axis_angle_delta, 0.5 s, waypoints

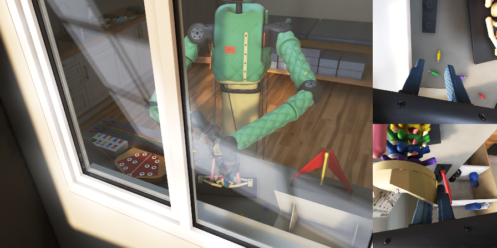R 686 -6 1025, 3 74 -67, -99 -6 -10, 10. L 939 38 993, -1 0 -100, -90 44 1, 34. Base. Camera 2169 186 2097, -82 -22 -53, -22 97 -7

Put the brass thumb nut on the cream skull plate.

right position: 0.0 -0.2 0.2; rotation: -0.80 -0.59 0.03 0.4; gripper: 3.4
left position: 0.0 0.0 0.0
base: 0.0 0.0 0.0
